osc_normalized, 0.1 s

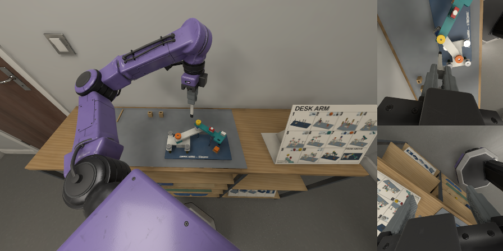R 391 -335 301, 0 0 -100, -99 10 0, 94. L 450 249 286, 0 1 -100, -98 -19 0, 13. Base. Head 34 52. Camera 113 42 618, 52 34 -78, 56 -83 0

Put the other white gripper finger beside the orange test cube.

[0.000, 0.000, 0.000, 0.000, 0.000, 0.000, -1.00, -0.017, -0.145, 0.012, 0.001, 0.000, -0.066, 1.00, 0.000, 0.000, 0.000, 0.000, 0.000]
